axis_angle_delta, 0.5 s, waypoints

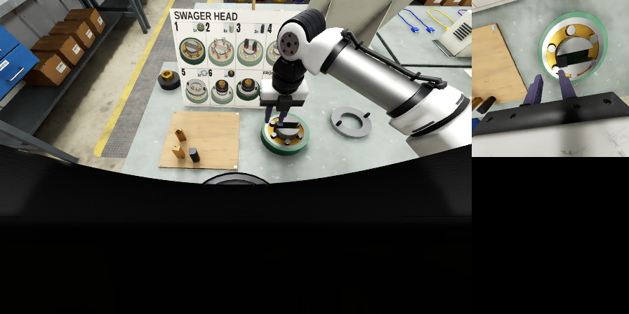R 560 -119 105, 0 0 -100, -1 -100 0, 31. Base. Head 0 63. Camera 233 0 484, 45 0 -89, 0 -100 0

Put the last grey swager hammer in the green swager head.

position: -3.2 8.9 0.0; rotation: 0.00 0.09 1.00 4.5
base: 0.0 0.0 0.0
